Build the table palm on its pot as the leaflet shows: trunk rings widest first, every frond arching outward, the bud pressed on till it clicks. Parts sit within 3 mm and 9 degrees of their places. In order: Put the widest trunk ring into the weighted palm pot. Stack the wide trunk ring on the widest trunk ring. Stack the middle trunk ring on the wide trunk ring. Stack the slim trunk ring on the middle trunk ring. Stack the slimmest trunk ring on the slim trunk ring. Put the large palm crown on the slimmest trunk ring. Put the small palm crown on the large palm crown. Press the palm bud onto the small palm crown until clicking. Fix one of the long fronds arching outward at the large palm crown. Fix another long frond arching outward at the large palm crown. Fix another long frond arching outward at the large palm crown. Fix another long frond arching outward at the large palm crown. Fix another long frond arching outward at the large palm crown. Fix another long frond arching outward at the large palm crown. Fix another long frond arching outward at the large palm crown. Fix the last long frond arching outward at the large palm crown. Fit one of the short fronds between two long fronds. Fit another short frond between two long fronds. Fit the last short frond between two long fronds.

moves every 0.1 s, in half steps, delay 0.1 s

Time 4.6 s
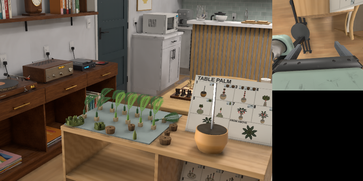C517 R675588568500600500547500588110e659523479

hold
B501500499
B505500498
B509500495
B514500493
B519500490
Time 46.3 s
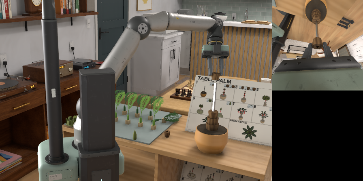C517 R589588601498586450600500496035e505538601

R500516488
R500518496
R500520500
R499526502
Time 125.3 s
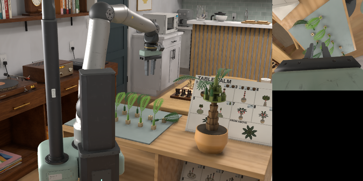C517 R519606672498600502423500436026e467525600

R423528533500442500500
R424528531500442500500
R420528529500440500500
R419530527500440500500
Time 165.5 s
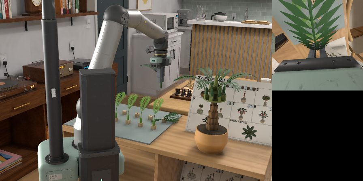C517 R537612666504600497566500575011e481528600

R556460419500484500500
R555462416500494500500
R554464413
R552466412
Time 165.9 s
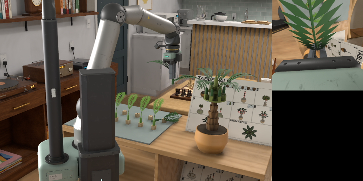C517 R549603648504600498554500584011e479526592

R552468410
R553474411
R553480411
R557486413
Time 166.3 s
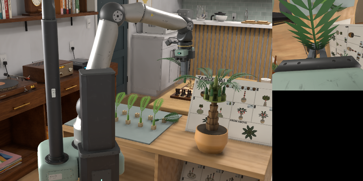C517 R561596628504600498554500584011e479525588

R560492415e531508485
R560502428
R553510445
R538516468
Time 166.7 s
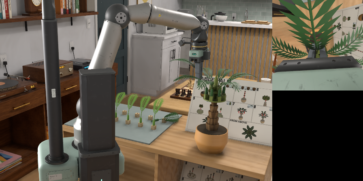C517 R574595610504600498554500584011e485527585

R522520485
R509514496
hold
hold
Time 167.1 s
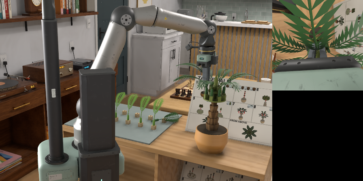C517 R580598605504600497554500584011e490528585

hold
R500504500
R500508500500498500500
R500510500
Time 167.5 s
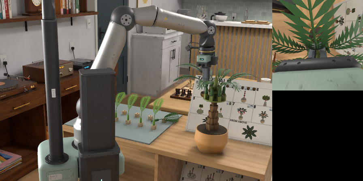C517 R580599605505600497554500584011e490528585

R500510500
R500512500
R500512500
R500510500
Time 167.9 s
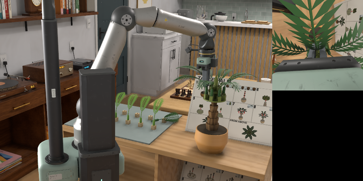C517 R580601605505600497553500585011e490528585

R500508500
R500510500
R500510500
R500510500
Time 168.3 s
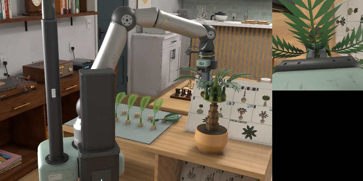C517 R580603605505600497553500585011e490528585

R500510500
R500506500
R500502500
hold
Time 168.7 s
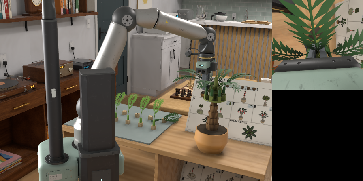C517 R580605605505600497553500585011e491529585

hold
R500500500500500500514
R500500500500500500506
hold
hold
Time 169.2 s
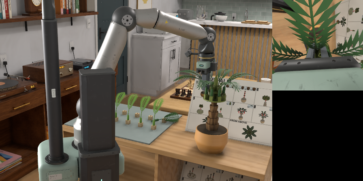C517 R580605605505600497553500585017e491529585

R500492500
R500474500
R500456500
R504442502
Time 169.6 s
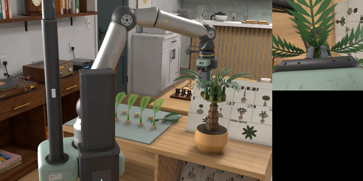C517 R580601605505600497553500585017e490528585

R511432508
R520426527
R525428546
R527440556
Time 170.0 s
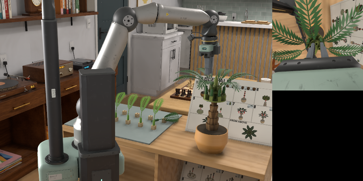C517 R583586609505600497553500585017e492529586

R524454556
R519468545
R510480528
R505492512
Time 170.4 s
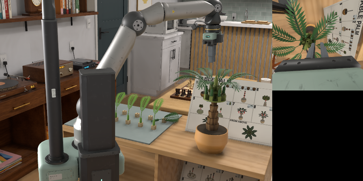C517 R587576620504600497553500585017e500534591

hold
R500500500
hold
B501501500
B507507500
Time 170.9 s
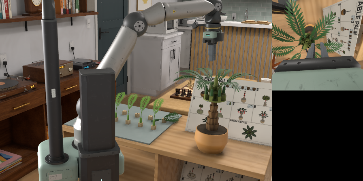C517 R588576621505600497553500585017e501534592

R499500502 B515516501
B524525502
B532532502
B538539502
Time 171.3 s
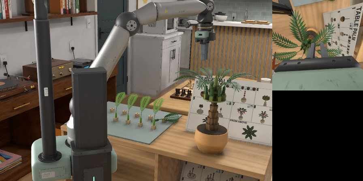C517 R578576627504600497553500585017e494534597

B541543502
B543544502
B543543502
B540541502
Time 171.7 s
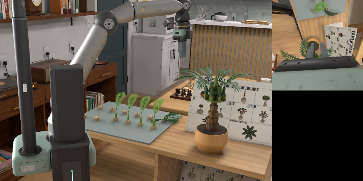C517 R554576640505600497553500585017e471534609

B536536502
B531530501
B523523501
B514514501
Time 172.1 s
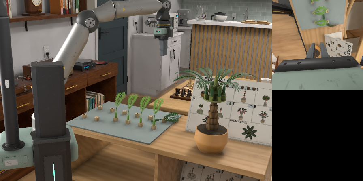C517 R534576651505600497552500585017e450534620

B505506501
hold
hold
hold
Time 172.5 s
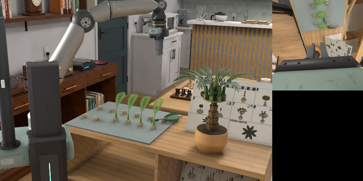C517 R531576652505600497552500585017e445534622

hold
hold
hold
R504522509498512499509
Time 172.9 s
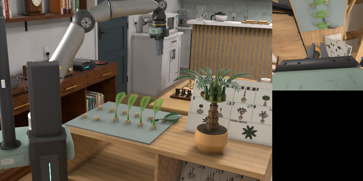C517 R531576652505600497552500585017e445534622

R512546520496526498500
R522562530495540497500
R530566537495552497500
R532564538496556498500
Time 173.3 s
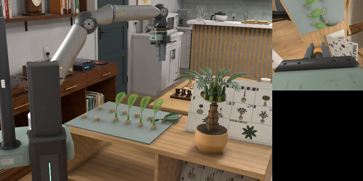C517 R535586657505600493571501571026e448536626

R533558536498556499500
R529550534500558500500
R528548536502558501500
R527546533504556500500
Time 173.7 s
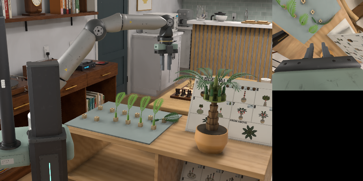C517 R541598665501600491594502533026e457545634

R527544531504556500500
R527542531504556500500
R526544532505556498500
R523544529504558497500
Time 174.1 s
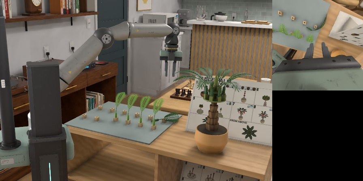C517 R547608673498600494600502490026e465555640

R519544528503558499500
R517548527500556500500
R514550524499556502500
R509550521498556504500
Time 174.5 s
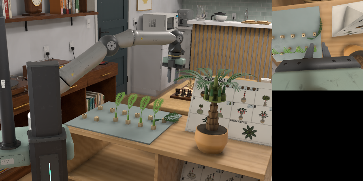C517 R552619679496600496586501449026e470564645

R504552518496556507500
R495554513494556511500
R488554509494554515500
R482552504494552519500
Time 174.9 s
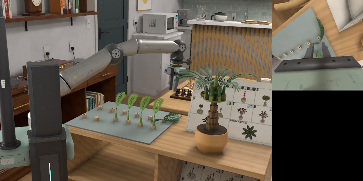C517 R552630682488599496556503417026e475574648

R478552499496552523500
R472548494499550527500
R467544489502548530500
R465542485503546531500
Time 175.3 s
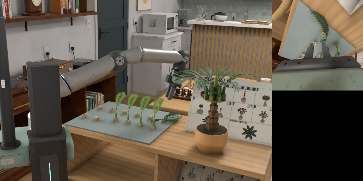C517 R546641682469595502519508402026e480583647

R464540483507546533500
R464536478510544535500
R469536474515542535500
R473534469517538532500
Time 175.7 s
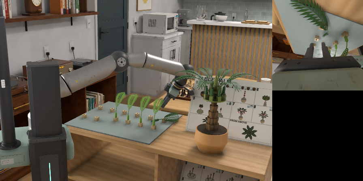C517 R538650677449583522481514403026e483582641

R479532468517534527500
R486526472514526521500
R492520477510516515500
R498512487505508507500
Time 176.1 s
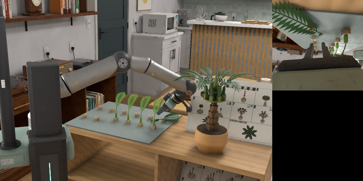C517 R534656671442569543457519412026e485581631

hold
hold
R495512502
R490524506
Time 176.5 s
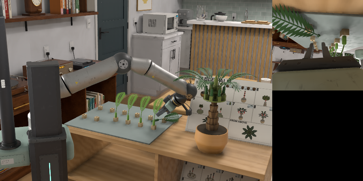C517 R534658670442567546454519413026e486582630

R487532507
R487532507
R487528507
R490522506
